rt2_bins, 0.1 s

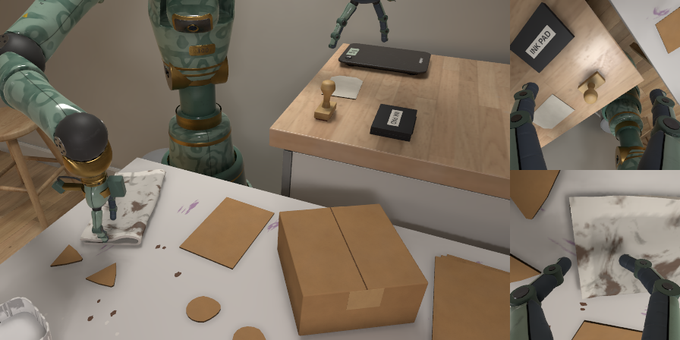R 417 -260 29, -6 3 -100, -93 36 7, 37, tips 0 -24 97, 0 24 97. L 409 180 284, 0 0 -100, 0 -100 0, 83, tips 0 50 96, 0 -49 97. Camera 972 -226 477, -77 31 -56, 37 93 1

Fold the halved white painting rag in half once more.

0 128 128 125 128 128 128 169 128 129 128 128 127 128 128 128 128 128 128 128 0 128 128 128 128 128 128
